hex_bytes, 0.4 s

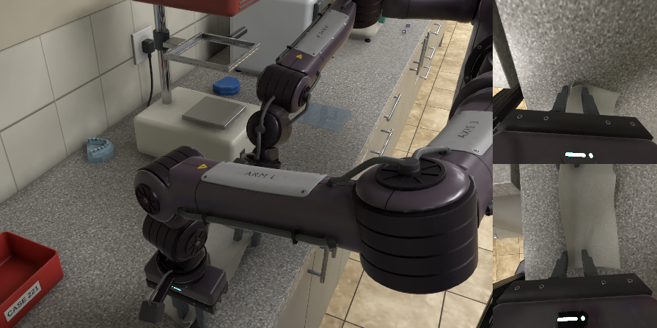R 12 626 664, -17 91 -38, -90 1 44, 26. L -73 627 487, 5 99 13, -90 -2 43, 26. Camera 647, 1 57 82, 100 -2 0

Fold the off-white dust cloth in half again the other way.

85A7C9742800800800C417E47CF72B7EB80580274E
